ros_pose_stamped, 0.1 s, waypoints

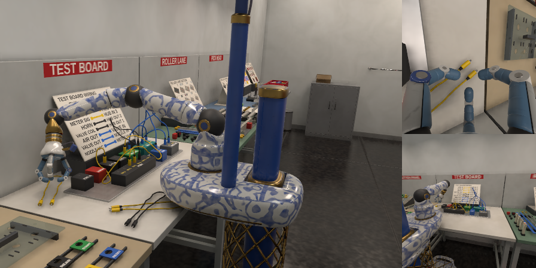R 581 256 76, -29 44 -85, 50 83 26, 36, tips 0 -26 133, 23 13 133, -22 13 132. Base. Camera -314 1241 597, 30 -92 -25, -94 -33 5
pose: {position: {x: 0.5812, y: 0.2559, z: 0.0765}, orientation: {x: -0.225, y: -0.935, z: -0.188, w: 0.200}}
gripper: {position: 0.0361}
thumb: {thumb_x: 0.0000, thumb_y: -0.0258, thumb_z: 0.1329}
index: {index_x: 0.0229, index_y: 0.0134, index_z: 0.1329}
middle: {middle_x: -0.0224, middle_y: 0.0127, middle_z: 0.1324}
base: {forward: 0.0000, left: 0.0000, turn_left: 0.000}

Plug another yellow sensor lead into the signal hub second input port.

pose: {position: {x: 0.5779, y: 0.2654, z: 0.0365}, orientation: {x: -0.225, y: -0.935, z: -0.188, w: 0.199}}
gripper: {position: 0.0261}
thumb: {thumb_x: 0.0000, thumb_y: -0.0209, thumb_z: 0.1329}
index: {index_x: 0.0180, index_y: 0.0104, index_z: 0.1329}
middle: {middle_x: -0.0184, middle_y: 0.0107, middle_z: 0.1324}
base: {forward: 0.0002, left: 0.0004, turn_left: 0.000}
